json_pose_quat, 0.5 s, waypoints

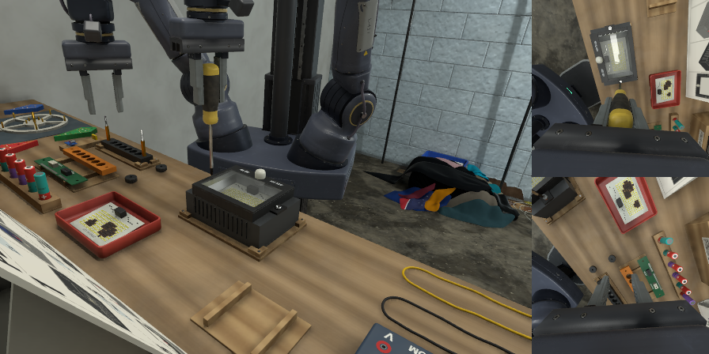R 425 -228 971, 0 0 -100, 72 -69 0, 39. L 431 2 1021, 0 0 -100, 82 -57 0, 29. Base. Camera 978 285 1163, -86 -27 -43, -32 94 5
{"right": {"position": [0.425, -0.228, 0.971], "rotation": [0.000, -0.919, -0.393, 0.002], "gripper": 0.039}, "left": {"position": [0.431, 0.002, 1.021], "rotation": [0.000, -0.885, -0.466, 0.000], "gripper": 0.029}, "base": [0.000, 0.000, 0.000]}

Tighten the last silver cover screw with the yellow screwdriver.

{"right": {"position": [0.425, -0.227, 0.971], "rotation": [0.001, -0.918, -0.396, 0.001], "gripper": 0.040}, "left": {"position": [0.433, 0.004, 1.021], "rotation": [-0.001, -0.495, -0.869, -0.002], "gripper": 0.000}}
